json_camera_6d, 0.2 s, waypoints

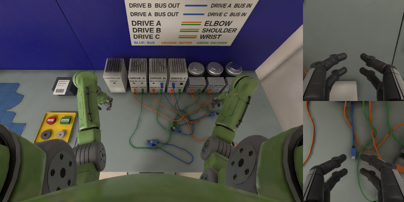R 396 49 782, 2 46 89, -27 -85 45, 29, tips 19 -22 147, 18 22 147, -18 22 147, -18 -22 146. L -278 28 777, 0 45 89, -100 -4 2, 28, tips 19 22 147, 18 -22 146, -18 -23 147, -18 23 147. Base. Head 0 62. Camera 1645, 0 -47 -88
{"right": {"position": [0.396, 0.049, 0.782], "rotation": [-0.964, 0.246, -0.103, -0.265, -0.852, 0.452], "gripper": 0.029, "thumb": [0.019, -0.022, 0.147], "index": [0.018, 0.022, 0.147], "middle": [-0.018, 0.022, 0.147], "ring": [-0.018, -0.022, 0.146]}, "left": {"position": [-0.278, 0.028, 0.777], "rotation": [-0.040, 0.890, -0.454, -0.999, -0.037, 0.015], "gripper": 0.028, "thumb": [0.019, 0.022, 0.147], "index": [0.018, -0.022, 0.146], "middle": [-0.018, -0.023, 0.147], "ring": [-0.018, 0.023, 0.147]}, "base": [0.000, 0.000, 0.000], "head": [0.002, 1.080]}

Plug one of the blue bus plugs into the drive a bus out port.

{"right": {"position": [0.373, 0.074, 0.812], "rotation": [-0.964, 0.246, -0.103, -0.266, -0.852, 0.452], "gripper": 0.030, "thumb": [0.019, -0.022, 0.147], "index": [0.018, 0.022, 0.147], "middle": [-0.018, 0.022, 0.146], "ring": [-0.018, -0.022, 0.146]}, "left": {"position": [-0.278, 0.028, 0.778], "rotation": [-0.040, 0.890, -0.454, -0.999, -0.037, 0.015], "gripper": 0.029, "thumb": [0.019, 0.022, 0.147], "index": [0.018, -0.023, 0.147], "middle": [-0.018, -0.023, 0.147], "ring": [-0.018, 0.022, 0.147]}, "base": [0.000, 0.000, 0.000], "head": [0.009, 1.068]}
